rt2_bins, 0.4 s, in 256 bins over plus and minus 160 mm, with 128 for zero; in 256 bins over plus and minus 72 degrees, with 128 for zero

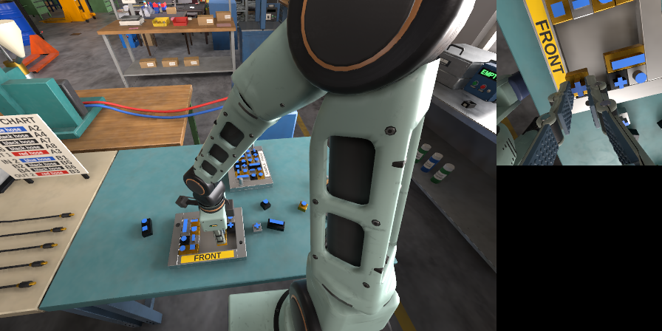R 277 192 110, 0 -1 -100, 100 3 0, 19. Base. Camera 0 129 701, 69 -6 -72, -8 -100 0

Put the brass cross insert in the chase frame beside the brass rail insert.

0 126 130 120 128 128 128 238 128 128 128
